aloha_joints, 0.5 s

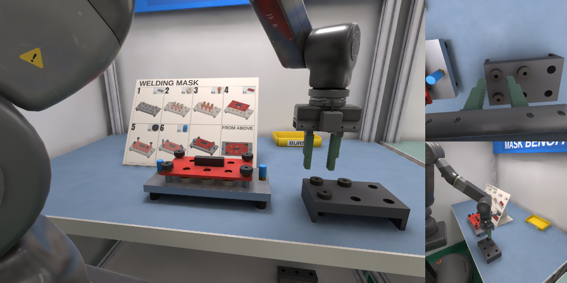R joints 29 41 87 0 53 -35, 463 -302 90, 0 1 -100, 10 -99 -1, 35. Torso joints 477. Base. Camera -9 -212 265, 92 28 -28, 28 -96 -2
[0.513, 0.717, 1.512, 0.003, 0.917, -0.619, 0.32, 0.477, 0.000, 0.000, 0.000]

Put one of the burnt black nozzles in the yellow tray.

[0.511, 0.718, 1.517, 0.001, 0.908, -0.619, 0.32, 0.477, 0.000, 0.000, 0.000]
